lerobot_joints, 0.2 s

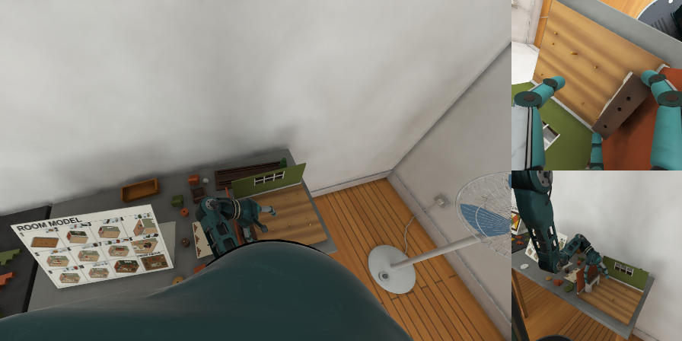R joints -43 3 93 -62 -104 -89, 389 83 138, 19 -32 -93, -46 81 -37, 135, tips 0 -63 155, 71 41 152, -72 41 152. Torso joints 838. Base. Camera 98 17 921, 54 13 -83, 24 -97 0
{"j1.pos": -42.5, "j2.pos": 2.7, "j3.pos": 93.3, "j4.pos": -62.3, "j5.pos": -103.8, "j6.pos": -88.6, "grip.pos": 92, "thumb_x.pos": 0.0, "thumb_y.pos": -63.3, "thumb_z.pos": 155.4, "index_x.pos": 70.8, "index_y.pos": 40.9, "index_z.pos": 151.8, "middle_x.pos": -71.8, "middle_y.pos": 41.4, "middle_z.pos": 151.8, "t1.pos": 838.2, "forward.pos": 0.0, "left.pos": 0.0, "turn_left.pos": 0.0}

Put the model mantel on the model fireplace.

{"j1.pos": -42.6, "j2.pos": 2.3, "j3.pos": 93.5, "j4.pos": -62.3, "j5.pos": -103.7, "j6.pos": -88.4, "grip.pos": 82, "thumb_x.pos": 0.0, "thumb_y.pos": -63.4, "thumb_z.pos": 155.4, "index_x.pos": 49.3, "index_y.pos": 29.2, "index_z.pos": 156.5, "middle_x.pos": -50.7, "middle_y.pos": 29.0, "middle_z.pos": 156.5, "t1.pos": 838.2, "forward.pos": 0.0, "left.pos": 0.0, "turn_left.pos": 0.0}
